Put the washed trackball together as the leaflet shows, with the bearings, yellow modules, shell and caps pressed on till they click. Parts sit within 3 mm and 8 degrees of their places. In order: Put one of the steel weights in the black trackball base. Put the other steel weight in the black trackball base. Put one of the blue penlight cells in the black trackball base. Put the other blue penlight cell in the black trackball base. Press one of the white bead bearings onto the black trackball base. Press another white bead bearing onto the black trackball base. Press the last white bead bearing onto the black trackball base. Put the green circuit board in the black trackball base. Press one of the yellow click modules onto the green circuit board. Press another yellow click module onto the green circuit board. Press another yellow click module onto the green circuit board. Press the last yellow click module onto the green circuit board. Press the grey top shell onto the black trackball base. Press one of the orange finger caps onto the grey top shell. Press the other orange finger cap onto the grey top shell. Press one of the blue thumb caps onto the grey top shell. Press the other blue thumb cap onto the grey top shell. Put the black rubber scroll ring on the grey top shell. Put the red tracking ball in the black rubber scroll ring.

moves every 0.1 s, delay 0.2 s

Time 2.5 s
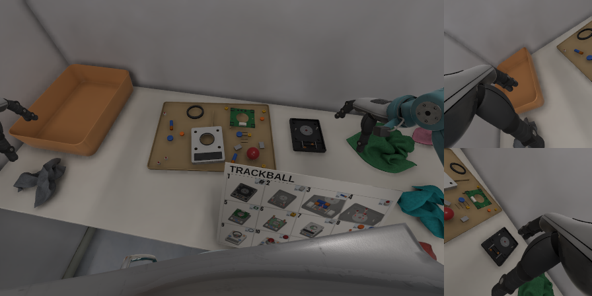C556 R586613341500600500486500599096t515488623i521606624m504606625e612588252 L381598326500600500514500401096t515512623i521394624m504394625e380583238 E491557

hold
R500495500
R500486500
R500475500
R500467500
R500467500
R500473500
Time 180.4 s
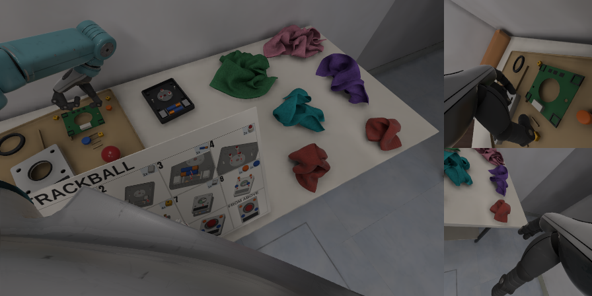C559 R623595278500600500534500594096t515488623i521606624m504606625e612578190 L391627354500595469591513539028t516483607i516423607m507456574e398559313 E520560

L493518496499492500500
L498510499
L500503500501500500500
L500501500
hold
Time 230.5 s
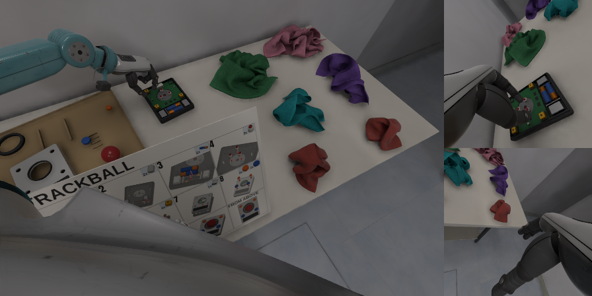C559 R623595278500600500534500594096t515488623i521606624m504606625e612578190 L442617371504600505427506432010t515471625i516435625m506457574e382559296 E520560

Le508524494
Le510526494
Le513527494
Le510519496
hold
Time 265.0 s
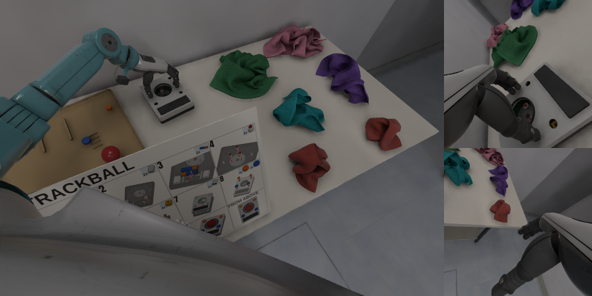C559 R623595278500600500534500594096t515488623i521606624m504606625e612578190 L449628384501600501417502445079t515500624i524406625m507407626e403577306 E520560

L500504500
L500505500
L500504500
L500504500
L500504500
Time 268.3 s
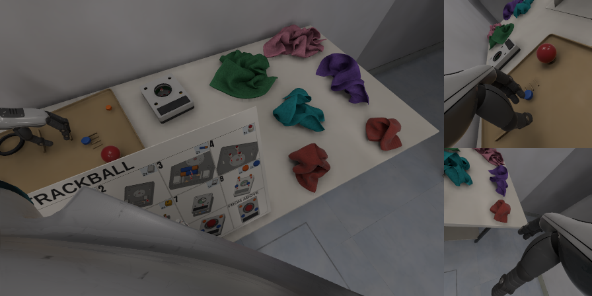C559 R623595278500600500534500594096t515488623i521606624m504606625e612578190 L375625328503600503417504444030t515475624i524430625m506431625e372564249 E520560

L449505460
L453509462499500500500
L462515469
L473520477
L485519486
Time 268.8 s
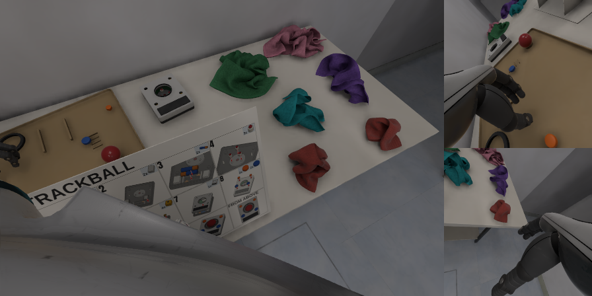C559 R623595278500600500534500594096t515488623i521606624m504606625e612578190 L349627308503600503417504444030t515476624i524430625m506431625e372564248 E520560

L494513494
L498507498
hold
hold
L500502500
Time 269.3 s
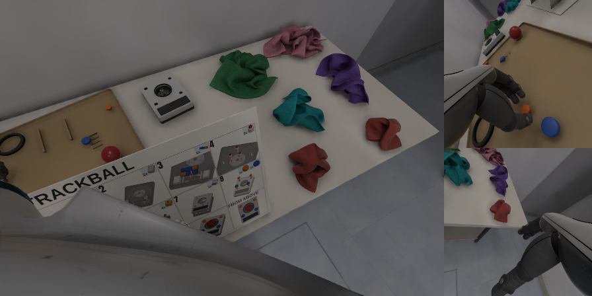C559 R623595278500600500534500594096t515488623i521606624m504606625e612578190 L343634303503600502417504444030t515476624i524430625m506431625e372565252 E520560

L499505500
L499508500
L499507500
hold
L500501500
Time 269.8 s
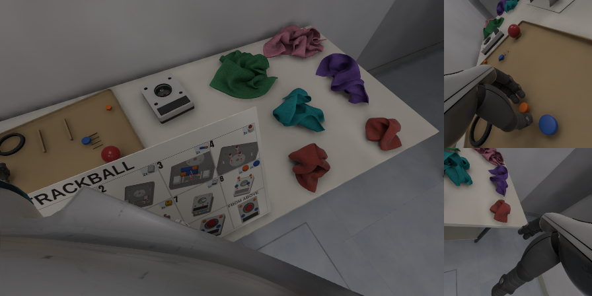C559 R623595278500600500534500594096t515488623i521606624m504606625e612578190 L342636303503600502417504444030t515476624i524430625m506431625e373566254 E520560

hold
Lt500495500i500505500m500505500
hold
Li500505500m500505500
Lt500496500i500505500m500505500
Lt500496500i500505500m500505500
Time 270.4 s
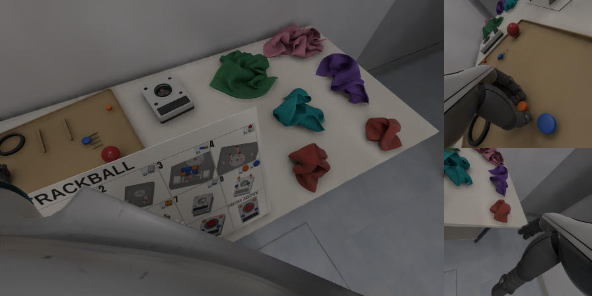C559 R623595278500600500534500594096t515488623i521606624m504606625e612578190 L342637303503600502417503444021t515471624i524435625m506436625e373566254 E520560

Li500505500m500505500
Lt500496500i500505500m500505500
Lt500501500i500505500m500500499
Lt500499500i500502500m500501500
Lt500495499i500501499m500503499
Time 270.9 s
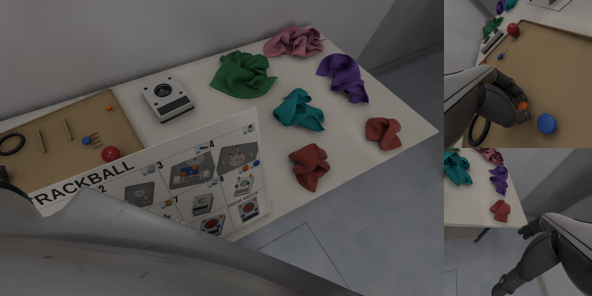C559 R623595278500600500534500594096t515488623i521606624m504606625e612578190 L342637303503600502417503444013t515469625i524442626m506441626e373566254 E520560

Lt501491498i499502499m500504499
hold
Li499504499m500504498
L500498501m500505498
L501493501
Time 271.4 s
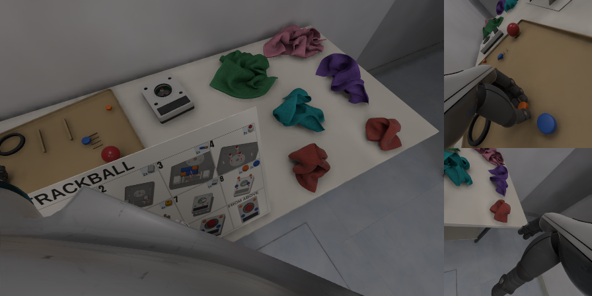C559 R623595278500600500534500594096t515488623i521606624m504606625e612578190 L342637303503600502417503444011t516468624i524442626m506441626e373566254 E520560

L505485505t500492498
L511476511e496489485
L521476520
L532485531
L539493539t500491498
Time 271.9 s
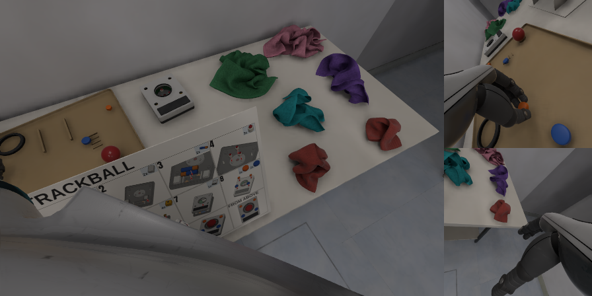C559 R623595278500600500534500594096t515488623i521606624m504606625e612578190 L347628308502600502417503444011t516468625i524442626m507442625e372563249 E520560

L544497544t500490497e500503510
L546499545t500489497i499505499m499505498e500502515
L547500546e500502522
L546500546i499505498m500506498e500500527
L546500546e500498533
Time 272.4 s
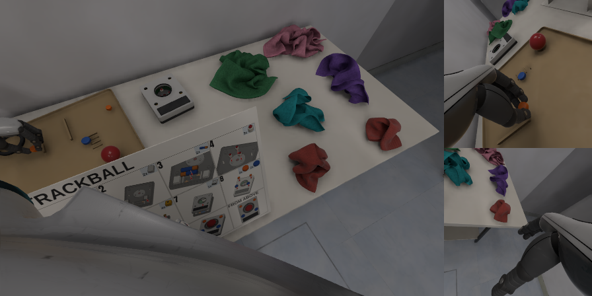C559 R623595278500600500534500594096t515488623i521606624m504606625e612578190 L371626330502600501417503444011t515467624i524442626m506441625e372564255 E520560

L546499546
L546499546
L545500545
L541500542
L537499540
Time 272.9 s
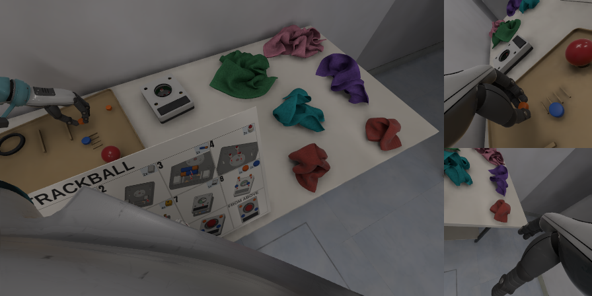C559 R623595278500600500534500594096t515488623i521606624m504606625e612578190 L396627354503600501417503444011t515467624i524442625m507441626e373562274 E520560

L537499539e523519535
L539500540e531526535
L542500542
L543499543
L539499538
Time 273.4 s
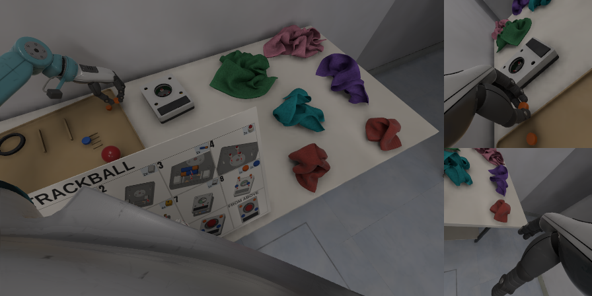C559 R623595278500600500534500594096t515488623i521606624m504606625e612578190 L417627376503600501417503444011t515467624i524442625m507442626e387571294 E520560

L531499530
L519500519
L510500510500501500500
hold
L501500501501500500500
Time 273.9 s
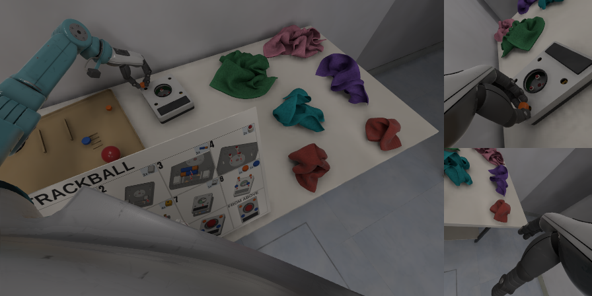C559 R623595278500600500534500594096t515488623i521606624m504606625e612578190 L431626389503600501417503444011t515467624i524442625m507442626e402573308 E520560

hold
hold
L500501500501500501500
L500503500502500503500
L500504500502500504500t501490497i499504499m499507497
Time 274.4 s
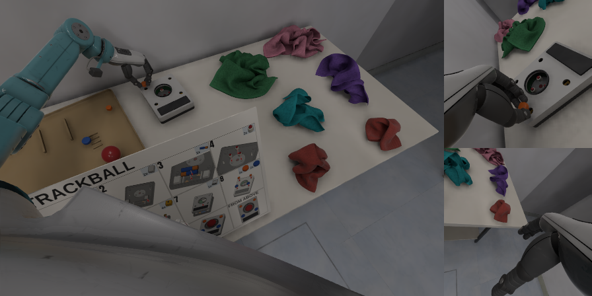C559 R623595278500600500534500594096t515488623i521606624m504606625e612578190 L431627390503600503417504444011t515467624i524442625m507442626e402573308 E520560

L500504500
L500504500
L500504499
L500504500
L500504500
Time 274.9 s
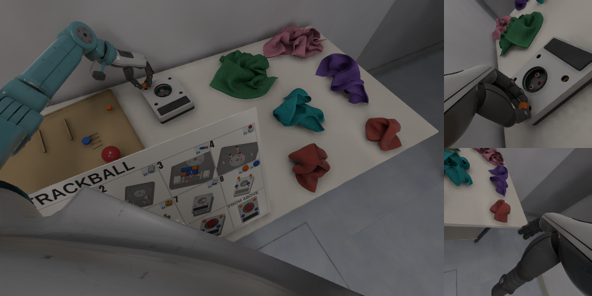C559 R623595278500600500534500594096t515488623i521606624m504606625e612578190 L431629390499600504417502444010t516467624i524442626m506442626e402574307 E520560

L500504500
L500504500
L500500500
hold
hold
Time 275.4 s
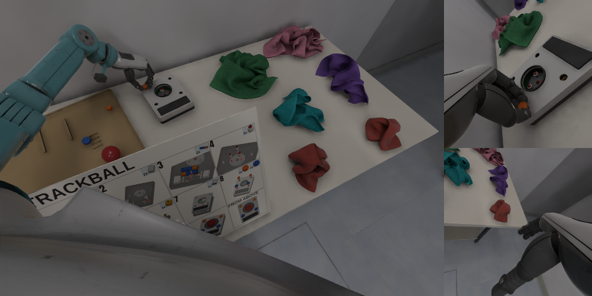C559 R623595278500600500534500594096t515488623i521606624m504606625e612578190 L431630390499600504417502444010t516468624i524442626m506442625e402574307 E520560

hold
hold
hold
Lt499490497m500505497
L499499500t499493498i500503499m500504498
Lt500497499i500501499m500501499
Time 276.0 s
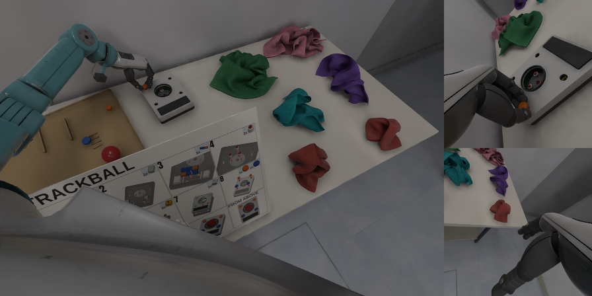C559 R623595278500600500534500594096t515488623i521606624m504606625e612578190 L431630390499600504417502444010t516468624i524442626m506442625e402574307 E520560

Lt500501500i500499500m500500501
Lt500501500i500498500m500499500
Lt500502500i500498500m500498500
Lt500502500i500497500m500498499
Lt500505500i499493500m500493500
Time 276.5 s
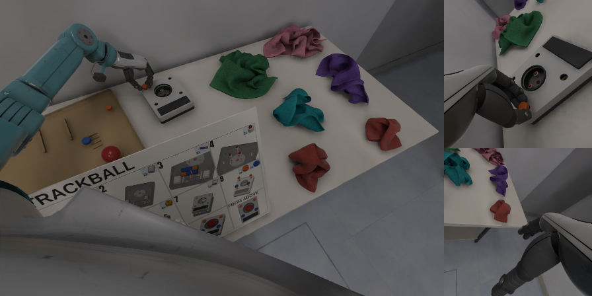C559 R623595278500600500534500594096t515488623i521606624m504606625e612578190 L431629390499600504417502444015t516470625i524440626m506440626e402574307 E520560

Lt500507500i500491500m500491500
Lt499504500
hold
Li500499500
hold
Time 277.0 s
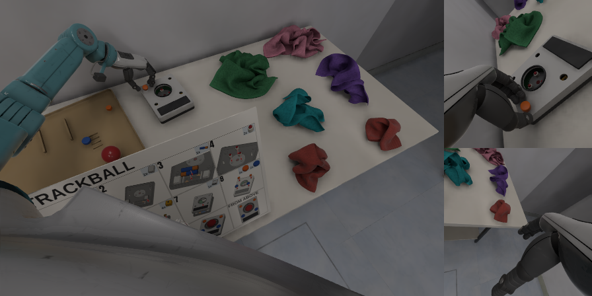C559 R623595278500600500534500594096t515488623i521606624m504606625e612578190 L431629390499600504417502444030t515476625i524430625m506431625e402574307 E520560

L500499500
L500495500
L501490500
L505491503
L509495507
L511500509
L510501509
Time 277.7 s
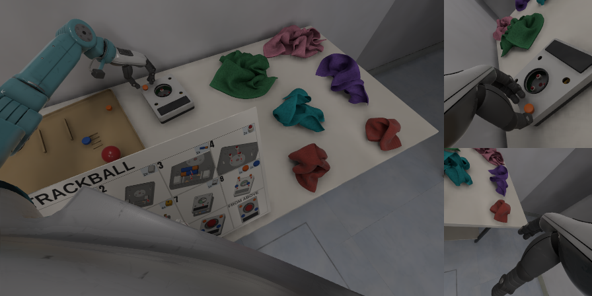C559 R623595278500600500534500594096t515488623i521606624m504606625e612578190 L432626391499600504417502444030t515476625i524430625m506431625e403573308 E520560

L506501505
hold
hold
L500500500
L500502501
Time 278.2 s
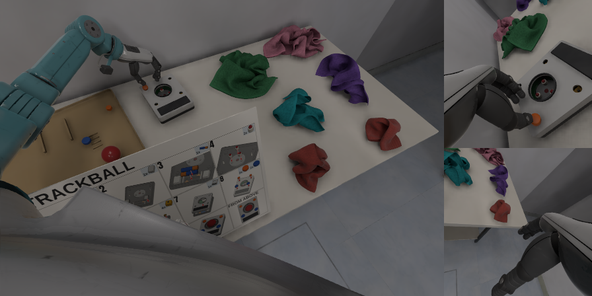C559 R623595278500600500534500594096t515488623i521606624m504606625e612578190 L436627393499600504417502444030t515476625i524430625m506431625e406573311 E520560

L501504501
L501505500
L500505500
L500506500
L500508500
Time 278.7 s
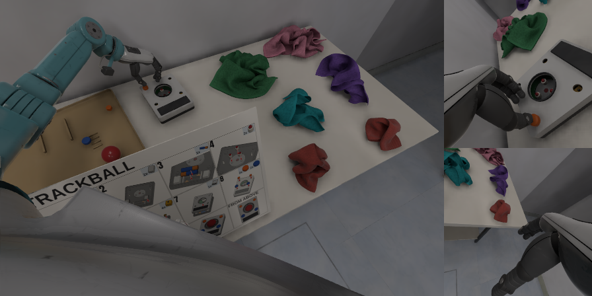C559 R623595278500600500534500594096t515488623i521606624m504606625e612578190 L436628394499600505417502444030t515476625i524430625m506431625e407574311 E520560

hold
L500501501
L500501500
hold
hold
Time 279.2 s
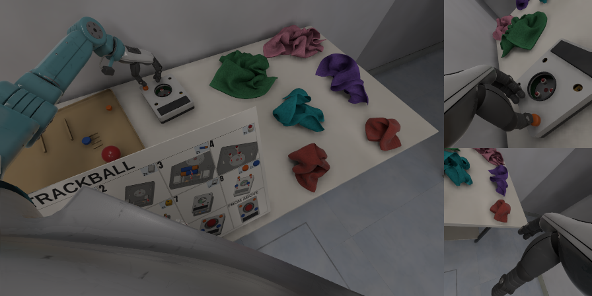C559 R623595278500600500534500594096t515488623i521606624m504606625e612578190 L436628394499600504417501444030t516476625i524430625m506431625e407573311 E520560

Lt499500500
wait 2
L500499499
L500497499
L496494498501497500500
L490491495500493500500
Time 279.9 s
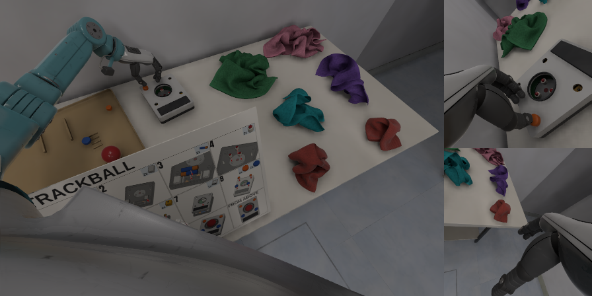C559 R623595278500600500534500594096t515488623i521606624m504606625e612578190 L436628393499600504417501444030t515476625i524430625m506431625e406573311 E520560

L480493488500486499500
L469497481500478498500
L459500475499471498500
L452501471499466498500
L453504471500465498500
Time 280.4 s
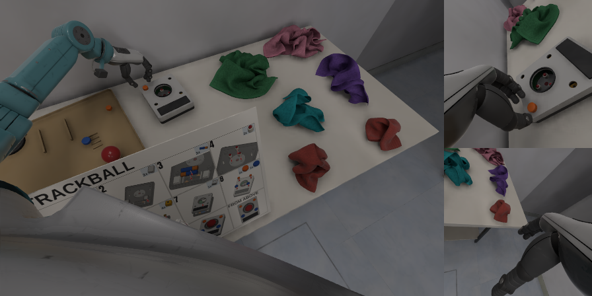C559 R623595278500600500534500594096t515488623i521606624m504606625e612578190 L425625387499600504434503425030t515476625i524430625m506431625e390572297 E520560

L457508473500468498500
L466514478500475498500
L476518484500482499500
L486517491499489499500
L494512496
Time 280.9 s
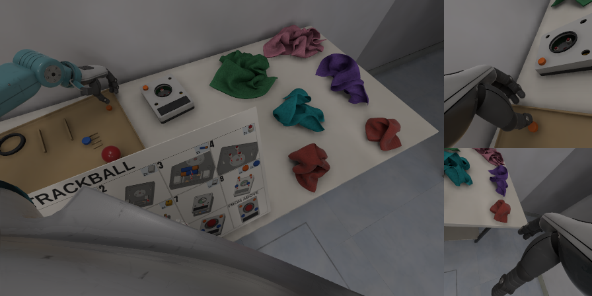C559 R623595278500600500534500594096t515488623i521606624m504606625e612578190 L404629374500600504483504402030t515476625i524430625m506431625e377566280 E520560

hold
L500502500
L500501500
hold
hold
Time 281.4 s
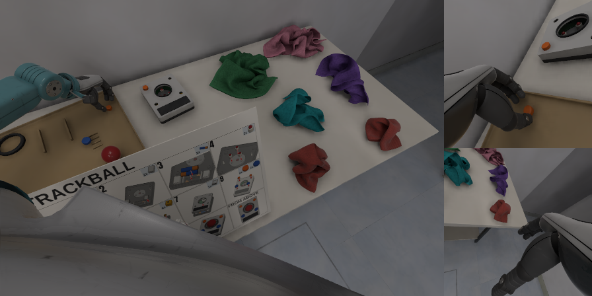C559 R623595278500600500534500594096t515488623i521606624m504606625e612578190 L401633372501600504490504401030t515476625i524430625m506431625e378568279 E520560

L500501499
L500503497500499501500
L500505497
L500506499
L500507500
L500507500
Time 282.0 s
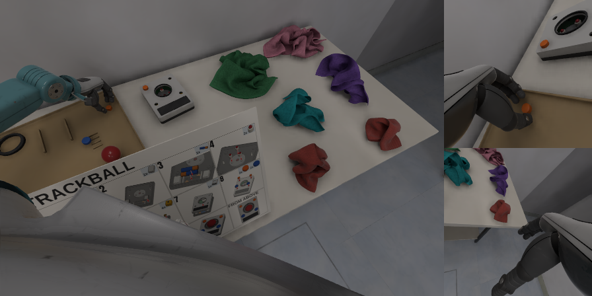C559 R623595278500600500534500594096t515488623i521606624m504606625e612578190 L401635371500600504490504401030t515476625i524430625m506431625e378569279 E520560

L500505500
hold
hold
Lt500496500i500504500m500504500
L500500500t500494500i500505500m500505500
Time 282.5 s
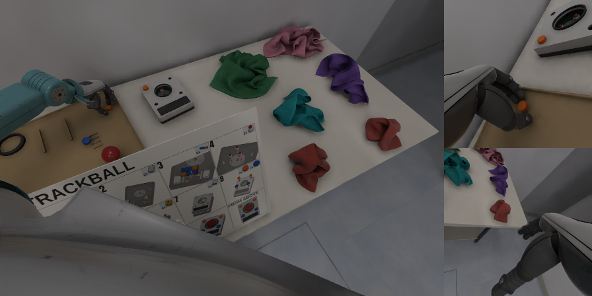C559 R623595278500600500534500594096t515488623i521606624m504606625e612578190 L401637371500600504490504401030t515476625i524430625m506431625e379570279 E520560

Li500505500m500505500
Lt500495500i500506500m500505500
Lt500495500i500505500m500505500
Lt500495500i500506500m500505500
Lt500495500i500506500m500506500
